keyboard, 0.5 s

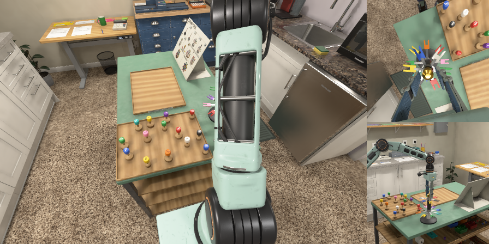R 216 471 641, -1 100 1, -99 -1 -15, 47. Base. Head -15 50. Camera 703, 0 77 64, 100 0 0

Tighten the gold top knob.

> w1 q33
